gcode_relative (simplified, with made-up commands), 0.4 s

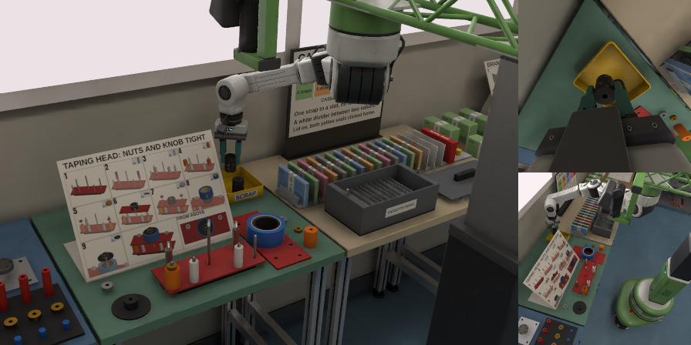R 906 -37 101, 0 0 -100, -61 -79 0, 35. Base. Camera -572 830 931, 74 -49 -46, -54 -84 4

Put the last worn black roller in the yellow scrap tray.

G91 G1 X1.5 Y0.0 Z-11.1 A0.0 B0.0 C0.0 S0.0
